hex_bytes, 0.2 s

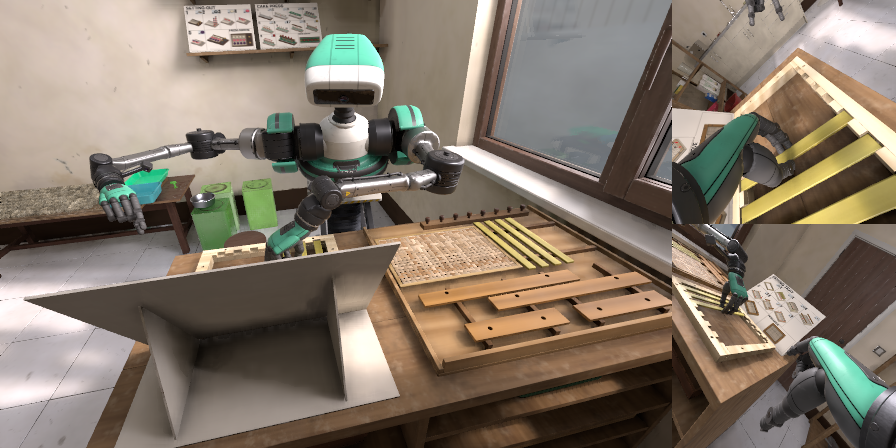R -511 364 660, 33 88 -36, 60 -48 -64, 72, tips 15 -12 123, 15 105 124, 6 44 74, -10 40 66, -21 39 60. L -139 451 588, -1 100 -2, 99 1 16, 15, tips 15 -32 124, 23 -62 125, 7 -62 125, -10 -43 56, -22 -42 51. Base. Camera 476, -2 49 87, 100 4 0

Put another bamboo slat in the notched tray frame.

800800800800800800410800800800800800800800800800800800800800800800800800800800800800FE9800800800800800800800800800800800800800800800800800800
